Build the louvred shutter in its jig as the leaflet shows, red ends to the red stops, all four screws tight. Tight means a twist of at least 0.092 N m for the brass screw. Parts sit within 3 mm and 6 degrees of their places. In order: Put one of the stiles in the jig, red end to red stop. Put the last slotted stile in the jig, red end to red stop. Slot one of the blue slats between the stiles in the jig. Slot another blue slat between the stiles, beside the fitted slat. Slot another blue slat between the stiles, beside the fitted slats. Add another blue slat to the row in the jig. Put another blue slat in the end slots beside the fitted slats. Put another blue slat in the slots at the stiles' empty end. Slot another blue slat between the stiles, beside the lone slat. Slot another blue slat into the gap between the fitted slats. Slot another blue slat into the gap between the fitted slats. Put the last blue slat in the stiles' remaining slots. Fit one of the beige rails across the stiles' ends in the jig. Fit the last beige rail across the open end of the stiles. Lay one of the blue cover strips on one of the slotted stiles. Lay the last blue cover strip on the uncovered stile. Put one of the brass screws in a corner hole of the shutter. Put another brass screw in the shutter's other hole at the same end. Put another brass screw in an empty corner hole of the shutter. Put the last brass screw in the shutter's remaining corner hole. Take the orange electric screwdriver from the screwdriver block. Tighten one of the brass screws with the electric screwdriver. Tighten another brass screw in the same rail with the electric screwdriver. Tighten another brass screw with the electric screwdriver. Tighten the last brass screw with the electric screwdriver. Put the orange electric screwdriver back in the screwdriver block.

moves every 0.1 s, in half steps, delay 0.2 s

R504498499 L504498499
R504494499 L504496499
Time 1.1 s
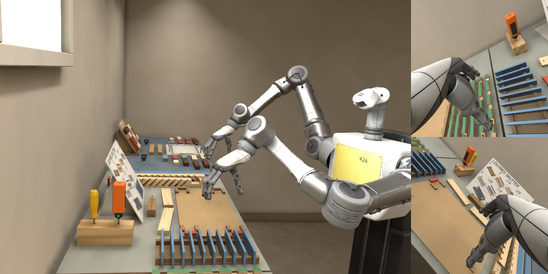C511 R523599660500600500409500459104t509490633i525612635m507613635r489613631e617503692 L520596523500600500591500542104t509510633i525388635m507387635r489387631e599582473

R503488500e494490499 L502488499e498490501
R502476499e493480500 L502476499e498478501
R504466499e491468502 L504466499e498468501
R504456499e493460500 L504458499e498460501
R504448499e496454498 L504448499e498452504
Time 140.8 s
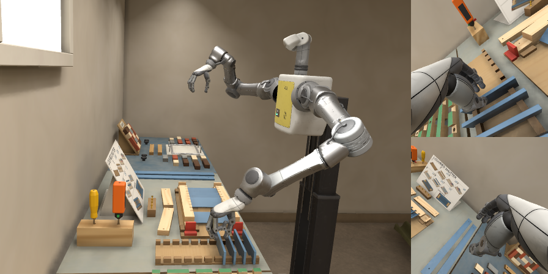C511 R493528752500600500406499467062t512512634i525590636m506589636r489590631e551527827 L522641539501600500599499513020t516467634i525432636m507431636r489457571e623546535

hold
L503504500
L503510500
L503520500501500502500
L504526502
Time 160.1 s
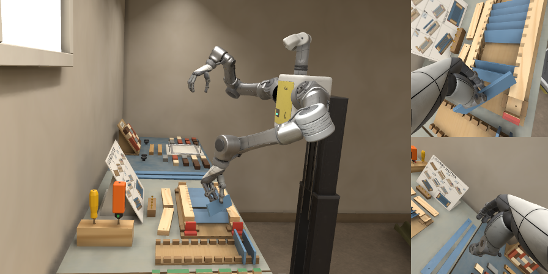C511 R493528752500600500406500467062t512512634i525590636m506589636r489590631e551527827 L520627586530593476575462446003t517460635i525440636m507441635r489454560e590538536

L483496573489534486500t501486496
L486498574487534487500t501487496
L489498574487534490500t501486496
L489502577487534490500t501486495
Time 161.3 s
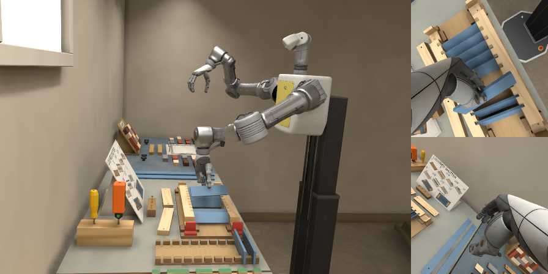C511 R493528752500600500406500467062t512512634i525590636m506589636r489590631e551526828 L511628628520573434516432429003t517460635i525440636m507441635r489454560e545550570

L503518498500504500500t501486495
L504512495t501487496
L504506495t501487496
L504502495t501487496
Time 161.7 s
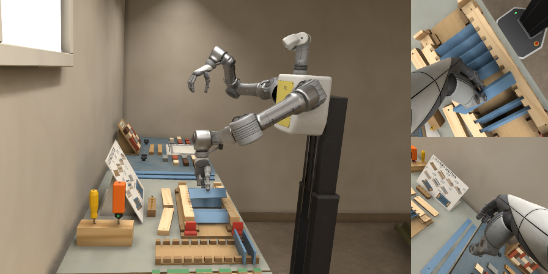C511 R493528752500600499406499467062t512512634i525590636m506589636r489590631e551526828 L510633630516571431509429430003t517460634i525440636m507440635r489454560e542553575

Lt501486495
Lt501486495
Lt501486495
L502498499t500487496
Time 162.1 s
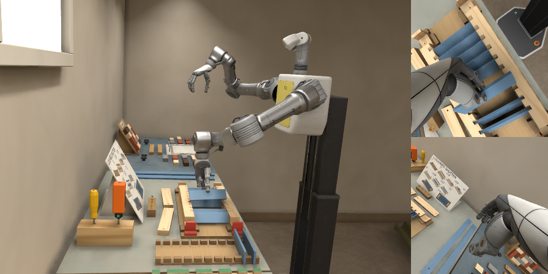C511 R493528752500600499406499467062t512512634i525590636m506589636r489590631e551527828 L510634630516571431509430430003t517460634i525440636m507440635r489454560e543553574

Lt500487496
L502498496t500487496
Lt500486496i499507498
Lt500486495
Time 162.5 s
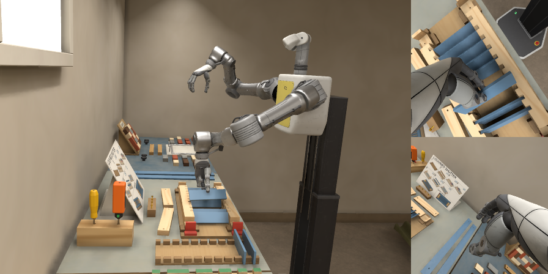C511 R493528752500600499406499467062t512512634i525590636m506589636r489590631e551527828 L510633630516571431509430430004t517460635i525440636m507441635r489454560e543553574

Lt500486495
Lt500486495
L503500498t500487495i498507497
L504502495502500499500t500487495
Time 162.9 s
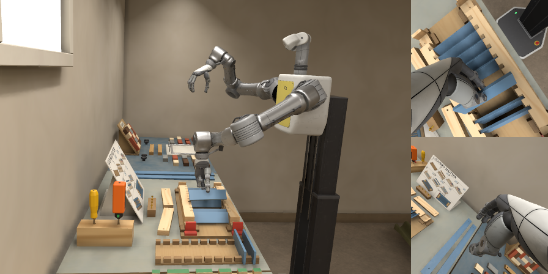C511 R493528752500600499406499467062t512512634i525590636m506589636r489590631e551527828 L510633630516571431509430430003t517460635i526440636m507440635r489454560e543553574

L504506492504500499500t500486495
L504510489504500499500t500486496
L503510488504500499500t500486496
L503510490t500486496
